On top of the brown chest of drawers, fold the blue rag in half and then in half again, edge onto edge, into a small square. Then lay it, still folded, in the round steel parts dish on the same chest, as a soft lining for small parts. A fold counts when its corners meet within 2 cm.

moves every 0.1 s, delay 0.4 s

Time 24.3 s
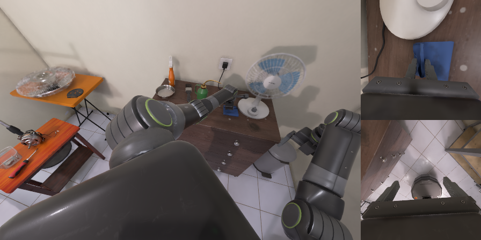C550 R615624304500600500547500412110e575594248 L591661413536588531478541411025e517602346

L490475480500496510500
L488489474500494513500
L493496481501496509500
L497498493
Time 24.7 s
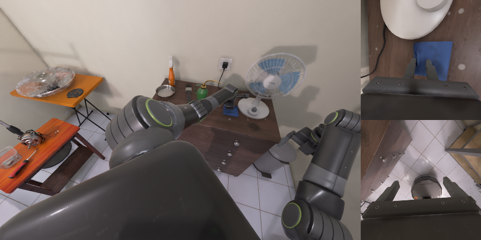C550 R615624304500600500547500412110e575594248 L590658412535588532478541411025e515603346

hold
hold
hold
hold
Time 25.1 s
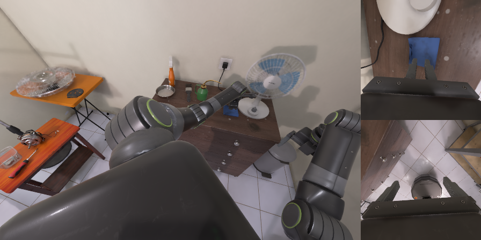C550 R615624304500600500547500412110e575594248 L587651405520592534478538410019e515606344

hold
hold
L506517505504498502500
L511533510508496503500
